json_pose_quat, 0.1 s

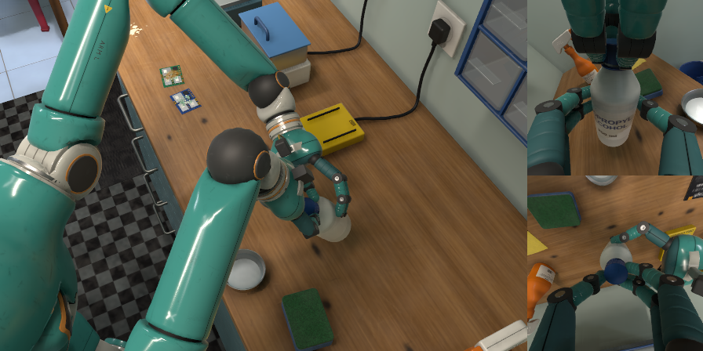R 469 301 205, 31 38 -87, -58 80 14, 18, tips 0 -19 145, 12 20 146, -12 12 145. L 484 330 142, 62 -68 -40, -77 -42 -48, 51, tips 0 34 145, 12 -34 147, -12 -34 147. Camera 542 -120 891, -19 54 -82, 94 33 0
{"right": {"position": [0.469, 0.301, 0.205], "rotation": [0.213, -0.280, 0.925, 0.142], "gripper": 0.018, "thumb": [0.000, -0.019, 0.145], "index": [0.012, 0.020, 0.146], "middle": [-0.012, 0.012, 0.145]}, "left": {"position": [0.484, 0.330, 0.142], "rotation": [0.079, 0.642, -0.534, 0.544], "gripper": 0.051, "thumb": [0.000, 0.034, 0.145], "index": [0.012, -0.034, 0.147], "middle": [-0.012, -0.034, 0.147]}}

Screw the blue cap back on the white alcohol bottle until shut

{"right": {"position": [0.470, 0.301, 0.205], "rotation": [0.213, -0.279, 0.925, 0.146], "gripper": 0.014, "middle": [-0.012, 0.013, 0.145]}, "left": {"rotation": [0.077, 0.644, -0.529, 0.547], "gripper": 0.036, "thumb": [0.000, -0.008, 0.125], "index": [0.012, 0.001, 0.135], "middle": [-0.012, 0.002, 0.134]}}
